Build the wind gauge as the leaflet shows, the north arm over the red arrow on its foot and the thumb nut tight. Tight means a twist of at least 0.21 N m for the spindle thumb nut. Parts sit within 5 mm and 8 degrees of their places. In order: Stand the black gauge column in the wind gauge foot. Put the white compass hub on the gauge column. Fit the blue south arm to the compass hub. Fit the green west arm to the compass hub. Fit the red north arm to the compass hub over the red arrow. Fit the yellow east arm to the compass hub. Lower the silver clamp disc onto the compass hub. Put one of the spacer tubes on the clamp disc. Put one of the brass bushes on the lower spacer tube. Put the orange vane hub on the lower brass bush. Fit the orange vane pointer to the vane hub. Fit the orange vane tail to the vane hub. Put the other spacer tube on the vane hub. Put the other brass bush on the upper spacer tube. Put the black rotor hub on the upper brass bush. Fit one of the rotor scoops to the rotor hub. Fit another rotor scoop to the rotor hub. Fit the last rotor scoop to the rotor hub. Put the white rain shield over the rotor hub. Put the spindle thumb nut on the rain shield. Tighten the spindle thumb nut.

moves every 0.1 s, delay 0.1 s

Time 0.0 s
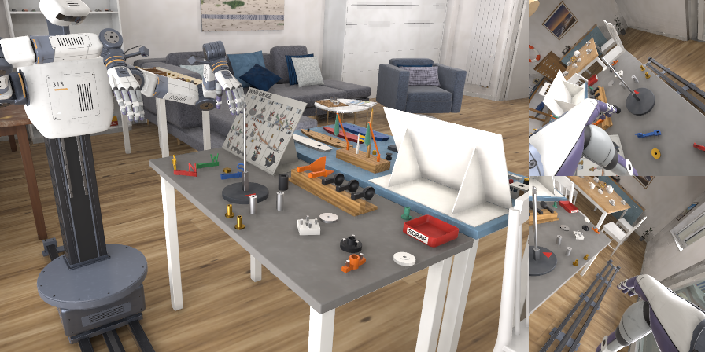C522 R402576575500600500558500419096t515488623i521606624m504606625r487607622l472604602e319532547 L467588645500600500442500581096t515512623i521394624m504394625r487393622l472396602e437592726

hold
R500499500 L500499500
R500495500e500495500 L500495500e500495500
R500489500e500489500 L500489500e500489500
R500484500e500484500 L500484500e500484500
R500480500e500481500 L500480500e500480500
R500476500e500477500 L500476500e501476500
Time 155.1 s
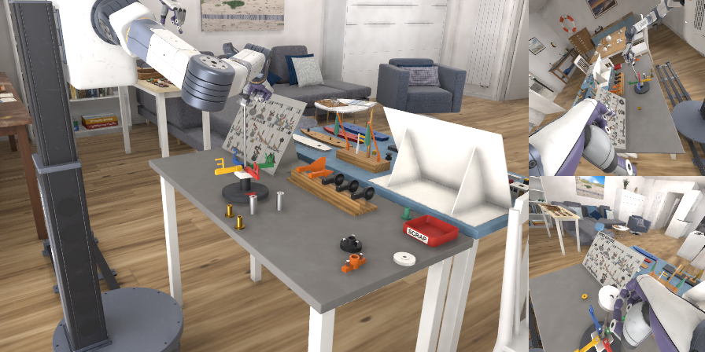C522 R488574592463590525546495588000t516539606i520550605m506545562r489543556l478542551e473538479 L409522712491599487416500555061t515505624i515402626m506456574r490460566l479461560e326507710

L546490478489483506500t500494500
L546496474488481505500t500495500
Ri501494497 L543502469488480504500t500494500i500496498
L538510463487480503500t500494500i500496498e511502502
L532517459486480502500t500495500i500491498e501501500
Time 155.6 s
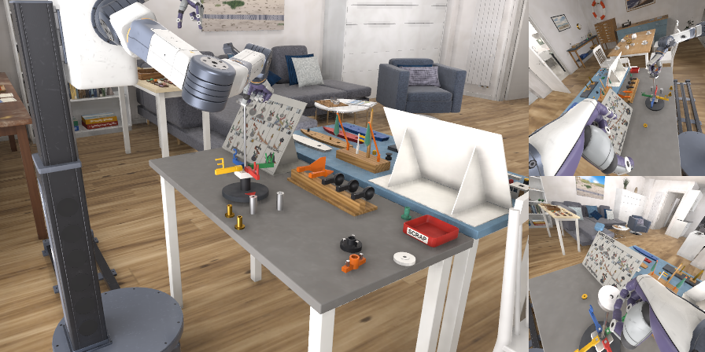C522 R488574592463590525546495589000t516539606i520550605m506545562r489543556l478542551e473538479 L431517699490593466404499528050t515497624i515407627m506456574r490460566l479461560e340507714

L524524457486480501500t500495500e494506500
L518530456487480500500t500495500e490508498
Rt503513493 L514535457488482499500
L511536458488483498500t500496500
L510537457488483498500t500497500
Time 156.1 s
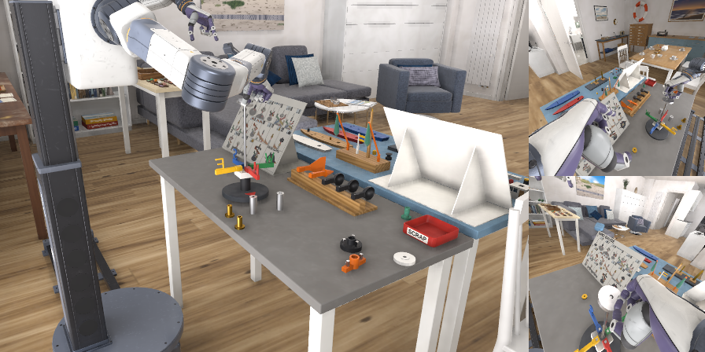C522 R488574592463590525546495588000t516539606i520550605m506545562r489543556l478542551e473538479 L444529676503583444400500494046t515489624i515399625m506456574r490460566l479461560e339509713

L509537457488482498500t500497500
L509534460489484497500t500497500
L508533462490485496500
L508530465491486496500t500498500
L508528466491486496500t500502500i500501500e517533499
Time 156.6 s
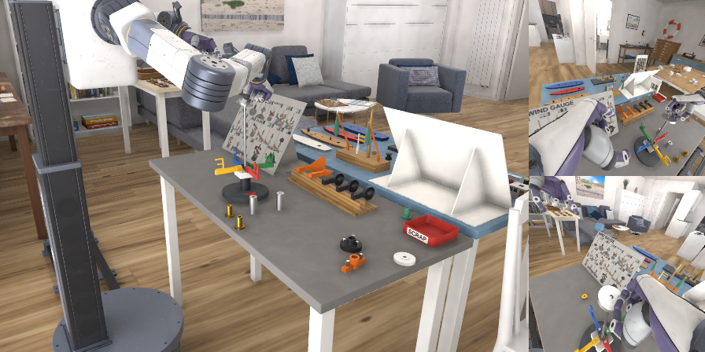C522 R488574592463590525546495588000t516539606i520550605m506545562r489543556l478542551e473538479 L450546654524570433406500466042t515485624i515399625m506456574r490460566l479461560e340515713

L509529465491486496500t500498500i500505502m500500499r500500499l500500499e522547495
L510531463491485495500i500503500m500499500r499500500l500499500e525559489
L511532461491484494500t500498500m500500501l500500501e526568480
L512531460491484493500t500499500i500501499m500500501r500500501l500500501e525575469
L512530460492484493500t500499500i500503499e522575460
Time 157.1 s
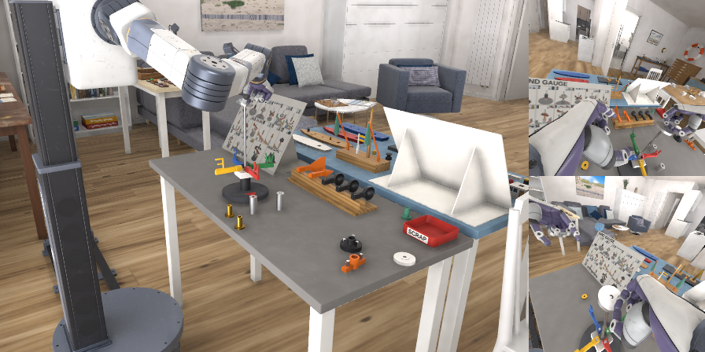C522 R488574592463590525546495588000t516539606i520550605m506545562r489543556l478542551e473538479 L455561634546557432417500444038t515483624i515404626m506456574r490460566l479461560e351540709

L514528462493486494500i500504500e521567456
L516523467495490495500t500499500i500505500
L518518471497493497500t500504500i500506500
L519514476498495498500t500504500
L519511480499497498500i500505500e520520474
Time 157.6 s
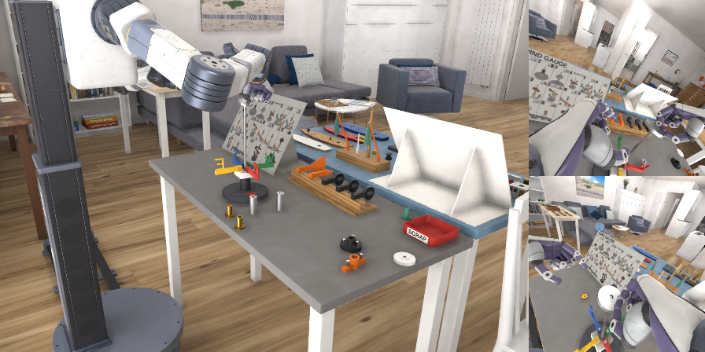C522 R488574592463590525546495588000t516539606i520550605m506545562r489543556l478542551e473538479 L463573615564544437430500428034t515483624i515410625m506456575r490460566l478461560e362570689

L518509483499498499500t500502500i500506500e519513480
L516506486t500502500i500506500e518509484
L516505487i500505500e517507485
L515505488i500505500e516506486
L514505488i500505500e515505487
